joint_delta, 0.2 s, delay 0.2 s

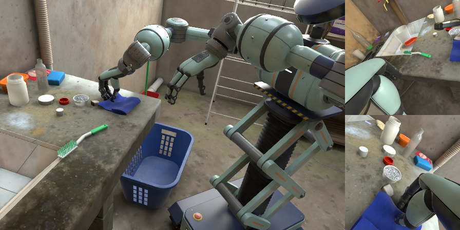R joints 92 43 -94 87 54 -88 93, 657 -312 837, 0 1 -100, 68 -74 -1, 10, tips 15 32 125, 21 58 126, 4 57 126, -13 55 122. L joints 113 19 -91 105 -105 88 -93, 518 -18 988, 0 0 -100, -100 0 0, 96, tips 15 12 123, 21 -106 124, 4 -106 125, -13 -107 122. Torso joints 253. Camera 924 548 1343, -46 -71 -53, -87 47 13

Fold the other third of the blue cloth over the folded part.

R497499499509498495508490t500508500i500491499m500491500r500491499 L500500500498500500499500
